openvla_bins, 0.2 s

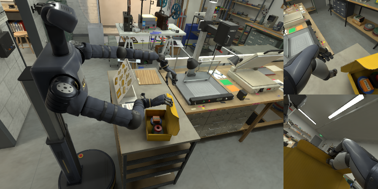R 202 60 1107, 85 38 37, 53 -67 -51, 0, tips 15 38 124, 22 50 126, 5 50 125, -12 51 122, -27 52 110. L 234 -87 1267, -9 97 21, -98 -5 -17, 36, tips 15 -22 124, 21 -72 126, 4 -73 125, -13 -73 121, -28 -75 109. Base. Camera 1860, 8 -77 -63

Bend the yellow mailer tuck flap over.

123 134 133 128 132 124 0 126 110 134 129 138 131 129 132 130 127 133 130 127 132 129 128 128 128 128 128 128 94 128 128 128 128 128 128 128 128 128 128 128 128 128 128 128 128 128 128
